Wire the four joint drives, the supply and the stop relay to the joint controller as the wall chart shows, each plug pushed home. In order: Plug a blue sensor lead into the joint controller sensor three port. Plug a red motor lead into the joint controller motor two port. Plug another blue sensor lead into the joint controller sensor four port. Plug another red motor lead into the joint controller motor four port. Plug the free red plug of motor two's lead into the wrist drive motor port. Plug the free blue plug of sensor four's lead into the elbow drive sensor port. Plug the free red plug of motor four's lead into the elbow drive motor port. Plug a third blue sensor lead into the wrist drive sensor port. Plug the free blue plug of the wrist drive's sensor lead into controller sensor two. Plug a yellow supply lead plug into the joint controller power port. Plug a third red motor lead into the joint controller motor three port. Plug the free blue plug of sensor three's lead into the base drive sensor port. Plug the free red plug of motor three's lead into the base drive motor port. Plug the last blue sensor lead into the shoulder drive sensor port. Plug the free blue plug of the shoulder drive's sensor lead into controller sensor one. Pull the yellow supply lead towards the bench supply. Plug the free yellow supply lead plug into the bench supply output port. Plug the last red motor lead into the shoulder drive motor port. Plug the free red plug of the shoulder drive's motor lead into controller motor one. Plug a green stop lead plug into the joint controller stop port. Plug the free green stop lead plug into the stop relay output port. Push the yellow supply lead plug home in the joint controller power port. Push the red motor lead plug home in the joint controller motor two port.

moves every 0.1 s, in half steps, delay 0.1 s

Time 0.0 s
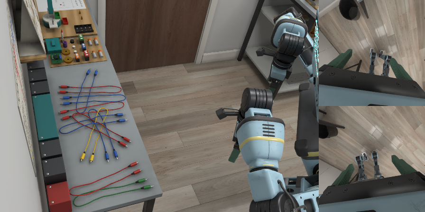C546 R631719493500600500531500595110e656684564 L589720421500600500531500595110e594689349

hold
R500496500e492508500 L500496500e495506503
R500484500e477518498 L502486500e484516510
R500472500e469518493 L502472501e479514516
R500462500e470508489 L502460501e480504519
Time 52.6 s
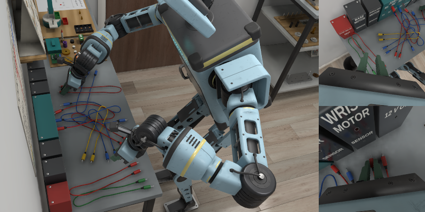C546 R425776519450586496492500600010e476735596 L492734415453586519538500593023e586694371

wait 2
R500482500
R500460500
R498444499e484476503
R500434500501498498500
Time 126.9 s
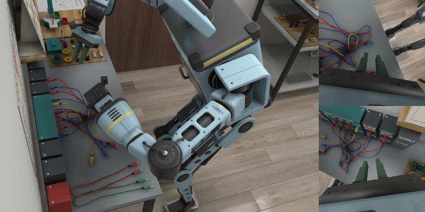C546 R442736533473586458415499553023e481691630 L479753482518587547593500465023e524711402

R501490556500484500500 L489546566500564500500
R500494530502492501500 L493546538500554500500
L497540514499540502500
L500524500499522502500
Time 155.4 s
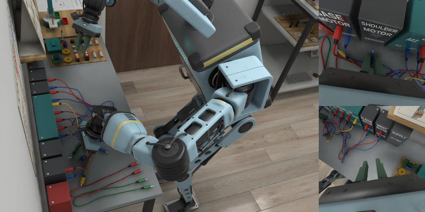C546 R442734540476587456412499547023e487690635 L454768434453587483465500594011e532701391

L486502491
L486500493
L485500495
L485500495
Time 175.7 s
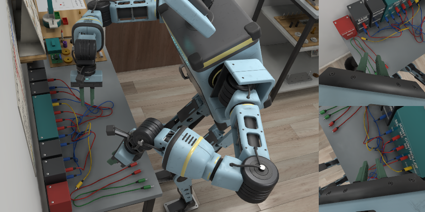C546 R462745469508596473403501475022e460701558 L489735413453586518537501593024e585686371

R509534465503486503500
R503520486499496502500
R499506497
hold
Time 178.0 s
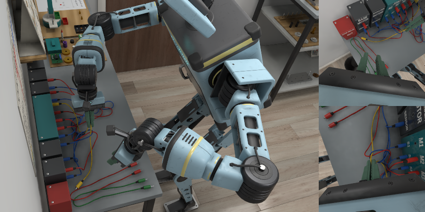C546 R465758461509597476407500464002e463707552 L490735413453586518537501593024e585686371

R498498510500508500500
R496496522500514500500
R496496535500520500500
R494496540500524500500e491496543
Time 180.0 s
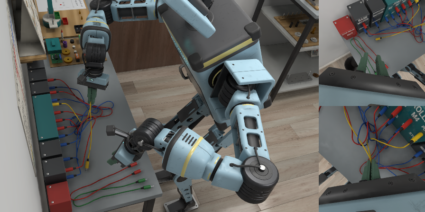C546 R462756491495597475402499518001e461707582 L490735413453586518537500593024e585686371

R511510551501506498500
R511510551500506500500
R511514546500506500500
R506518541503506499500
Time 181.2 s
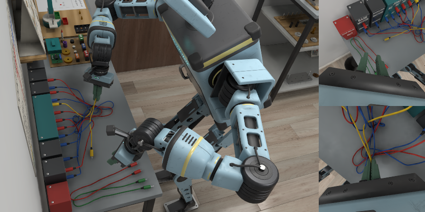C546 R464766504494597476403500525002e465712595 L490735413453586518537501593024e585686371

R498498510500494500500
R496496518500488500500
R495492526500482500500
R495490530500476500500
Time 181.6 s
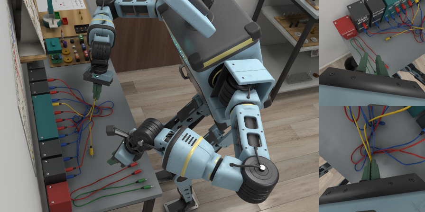C546 R464766507496597475401500517002e466710599 L490735413453586518537500593024e585686371

R494490534500470500500
R497492531500464500500
R505498515502450501500e500484513
R511504498504438501500
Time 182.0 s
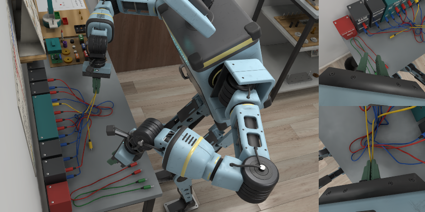C546 R463764513503597474401499487002e467707604 L490735413453586518537501593024e585686371

R515510488506434500500
R516510487506434500500
R516510487504434501500
R516510487501436503500
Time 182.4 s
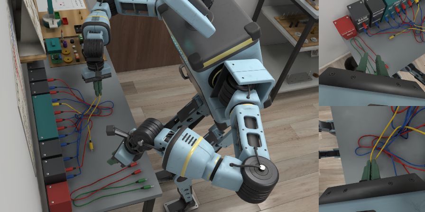C546 R467766510513597482420500440002e464708597 L489735413453586518537501593024e585686371

R515508488501444503500
R512506491501456503500e492494476
R506504496502476501500
R501500498500494500521
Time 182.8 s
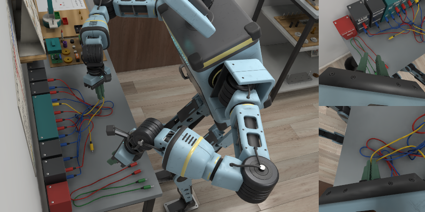C546 R469768508517598488443500418002e463707592 L490735413453586518537501593024e585686371

R500500500500500500500
hold
hold
R500498500
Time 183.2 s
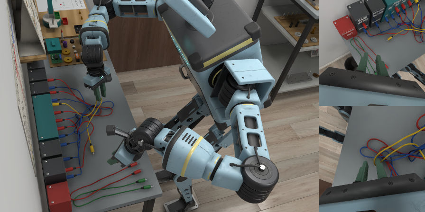C546 R469768508517598488443500418023e463707592 L490735413453586518537501593024e585686371

R500490500
R500482500500502500500
R499474496500512500500
R498470493498522499500
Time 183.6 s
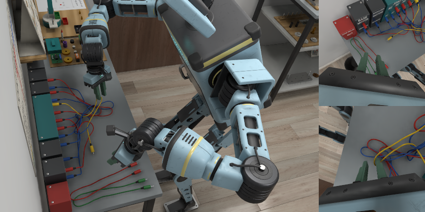C546 R469764508517598488440500420023e462706592 L490735413453586518537501593024e585686371

R495472490498530499500
R495478490499534497500
R496482488499536497500
R496482488498536499500
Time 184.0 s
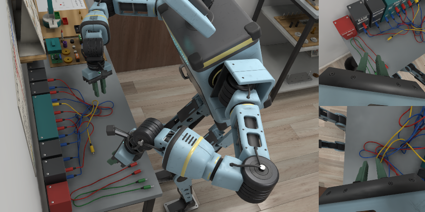C546 R468759506514597483422500437023e462705593 L490735413453586518537501593024e585686371

R495482490498536499500
R495482490497536497500e499490502
R496482488496534499500
R498482489498534499500
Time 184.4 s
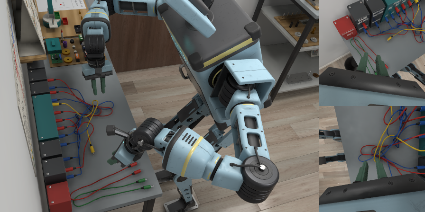C546 R467755503509597478408500461023e462703593 L490735413453586518537501593024e585686371

R498480489498536499500
R495480490498534499500
R496486492498528499500
R496490494498522499500
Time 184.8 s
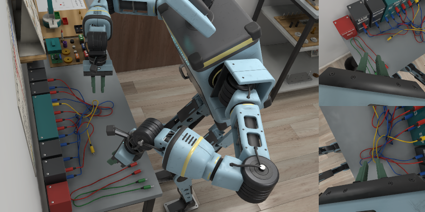C546 R467751501504597475401500485023e462702592 L490735413453586518537501593024e585686371

R498494495500512500500
R501498498500504500500
hold
hold
R497504484502506501493
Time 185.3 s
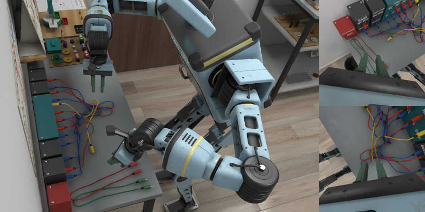C546 R466750500502597474400500491023e462702592 L490735413453586518537501593024e585686371

R495508466502514501500
R496514454504520499500
R495520449504522499500e491502442
R495522449504522499500
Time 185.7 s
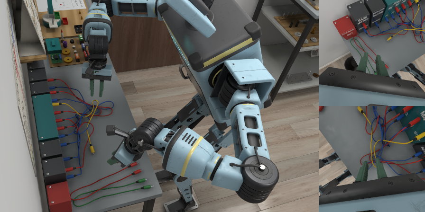C546 R466753493499597476400500502023e460703581 L490735413453586518537501593024e585686371

R496522454504520499500
R497520463502516501500
R497516473502512501500
R497508486
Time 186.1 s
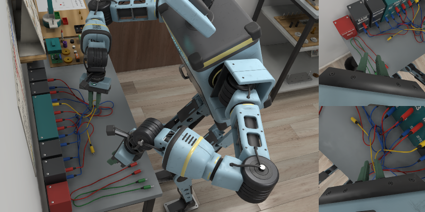C546 R465757483496598479401500516016e460705571 L490735413453586518537501593024e585686371

R499502496500502500500
hold
hold
hold
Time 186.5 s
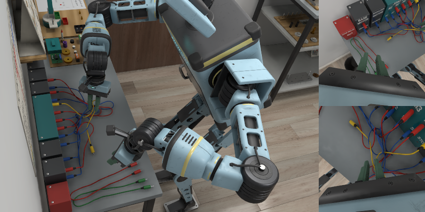C546 R464758482496598480402500518016e460705571 L490735413453586518537501593024e585686371

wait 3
R499510497
R499520496
R502528494
R500528494
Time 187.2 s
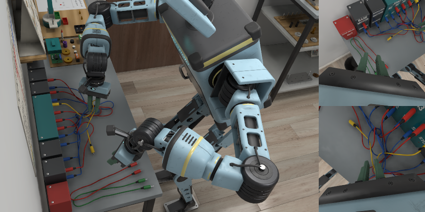C546 R464760482496598480402500518016e460707570 L490735413453586518537501593024e585686371

R499524496
R499516497
R499508497
hold
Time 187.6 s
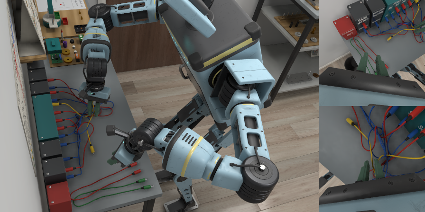C546 R464765481496598480402500518016e461709569 L490735413453586518537501593024e585686371

R500500500
R499500502500500500484
hold
R500500500
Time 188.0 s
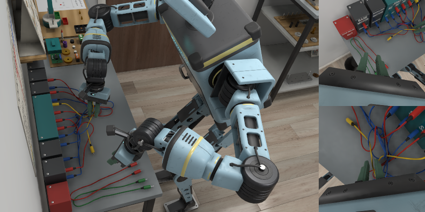C546 R464765481496598480402500518004e461709569 L490735413453586518537501593024e585686371

hold
hold
hold
R502494507
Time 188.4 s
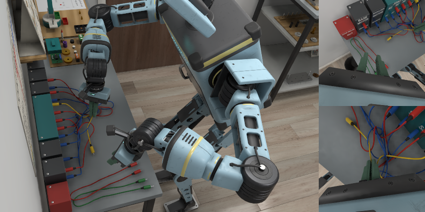C546 R464765481496598480402500518002e461709569 L490735413453586518537501593024e585686371

R503486516
R502478524
R503474527
R501472528
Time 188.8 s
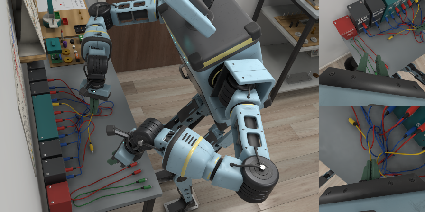C546 R465762485496598480402500518002e460707574 L490735413453586518537500593024e585686371

R500470530
R500470530
R502474529e498480529
R502474529
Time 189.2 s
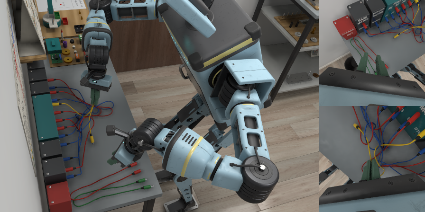C546 R465755491496598480402500518002e460704580 L490735413453586518537500593024e585686371

R500472530
R501472528
R501472528
R502472530
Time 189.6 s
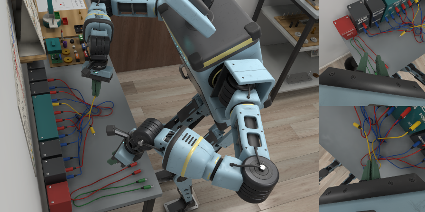C546 R465750496496598480402500518002e460701585 L490735413453586518537500593024e585686371

R502472529
R500478523
R499484519
R500490511
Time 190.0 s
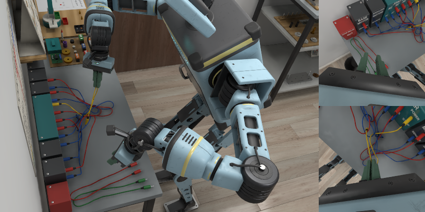C546 R465744503496598480402500518002e461698592 L490735413453586518537501593024e585686371

hold
hold
hold
hold
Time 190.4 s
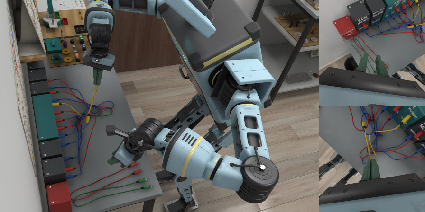C546 R465743504496598480402500518002e461697592 L490735413453586518537501593024e585686371

hold
R494488511500512500500
R489476524500526500500
R487464536500536500500
R485458541500542500500
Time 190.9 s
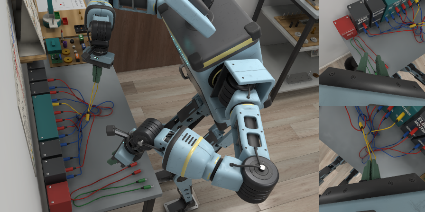C546 R464739507493598480405500531002e462695596 L489735413453586518537500593024e585686371

R482456543500546500500e509470535
R482460544501552498500e509470533
R482470543501562498500
R482484538500570500500
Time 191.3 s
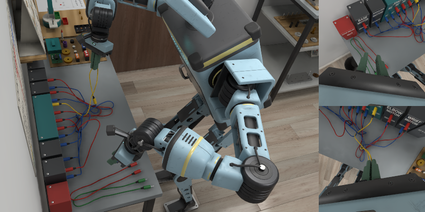C546 R460730517487598484424500565002e464690603 L490735413453586518537500593024e585686371

R483496534500574500500
R485504531500574500500
R485508529500574500500e501496503
R485510529501574498500e500498500
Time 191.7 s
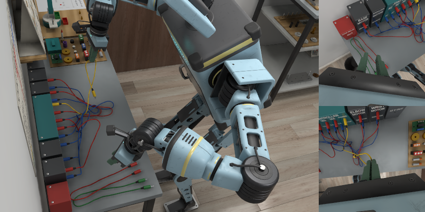C546 R456730524480598493470500595002e464689604 L490735413453586518537501593024e585686371

R491520524500568500500e500504500
R498532518500560500500
R505542508500544500500
R513548500500526500500
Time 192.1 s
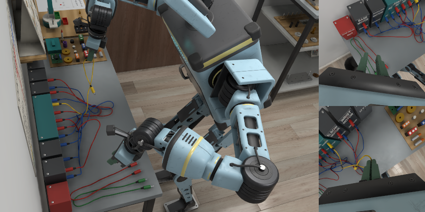C546 R455735529480598504519500598002e464692604 L490735413453586518537501593024e585686371

R518548496500514500500
R524548494500510500500
R531548490500506500500
R536544488
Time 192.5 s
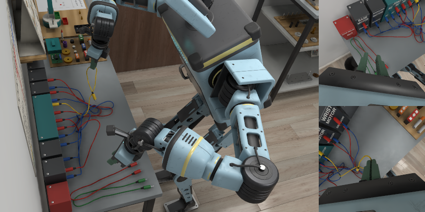C546 R459746528480598506530500595002e464698601 L490735413453586518537501593024e585686371

R541544487
R540542489e498520482
R538542488
R536542488
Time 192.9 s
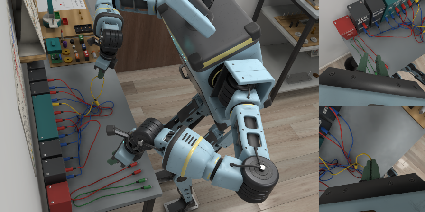C546 R468756526480598506530500595002e463703598 L490735413453586518537501593024e585686371

R538544488501502498500
R536544490
R534542489
R534542489
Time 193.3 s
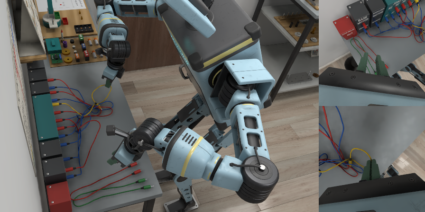C546 R476765523480598507531500595002e464710593 L490735413453586518537501593024e585686371

R529536491
R522528493e500514487
R510514497
R503504499500500500521
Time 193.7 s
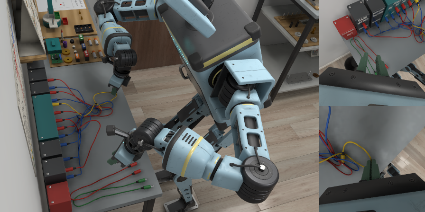C546 R481772521480598507531500595002e464714590 L490735413453586518537501593024e585686371

hold
hold
hold
R500498500
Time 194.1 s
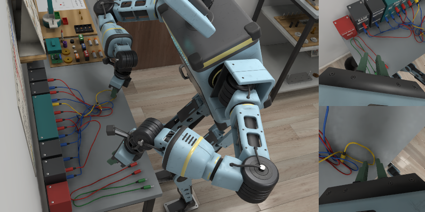C546 R481773521480598507531500595023e464714590 L490735413453586518537501593024e585686371

R500492500
R500482500
R497472501499500502500
R493464502501500504500
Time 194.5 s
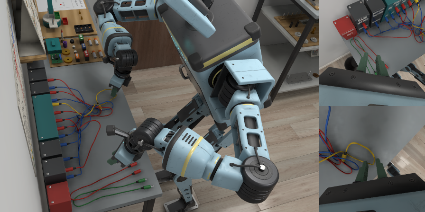C546 R481770521480598507531500595023e464712590 L490735413453586518537501593024e585686371

R480458508505500515500
R470456512508500524500e484452486
R464454512509500527500e481436482
R461456513509500527500e485436482
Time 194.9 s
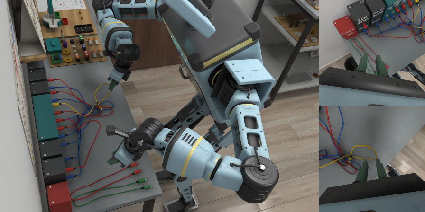C546 R476760523467594510531500595023e461703587 L490735413453586518537501593024e585686371

R470464512509500522500e489444483
R475472510506500519500e493448485
R485484505
R496494501501500503500
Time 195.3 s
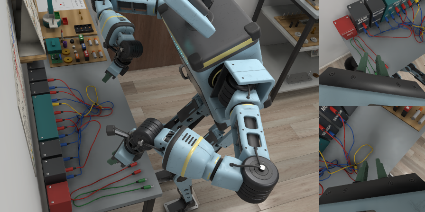C546 R470753526453587515531501595023e459693585 L490735413453586518537501593024e585686371

R500500500
hold
hold
hold
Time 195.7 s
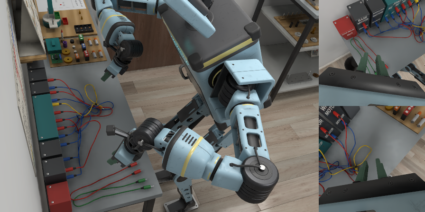C546 R470753526453587515531500595023e459693584 L490735413453586518537501593024e585687371

R493500495499476497497
R484498492500448494500
R478496490502428490500e515472569
R476494485500416487500e523466583
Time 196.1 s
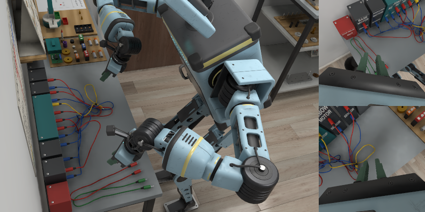C546 R467753524454589500498499600020e461689594 L490735413453586518537500593024e585687371

R476494485502412490500e527464578
R477496487503418491500e525474565
R478498485506420489500e521484548
R478502485507422492500e514488531
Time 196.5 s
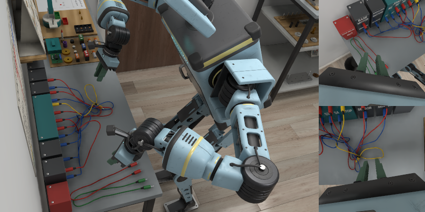C546 R462752521470593478439499579020e466684607 L490735413453586518537501593024e585686371

R479508488506422494500e509488516
R479514488508424495500
R477516487510422495500
R479520488511422498500
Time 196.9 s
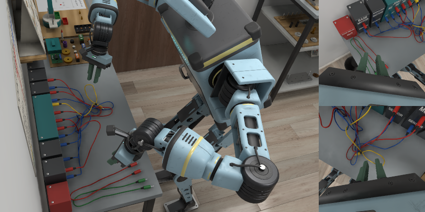C546 R457755518490596472405500532020e466682608 L490735413453586518537501593024e585686371

R479520488511420500500
R478520490511422500500
R480518491508430501500e485504460
R486516493508442503500
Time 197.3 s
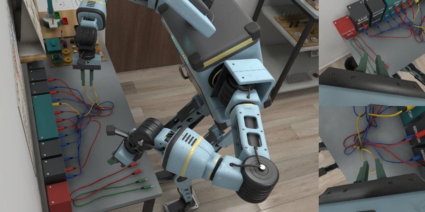C546 R452759516506597478403500475020e463684601 L489735413453586518537501593024e585686371

R492508497505468504500
R498502499502490501500
hold
hold
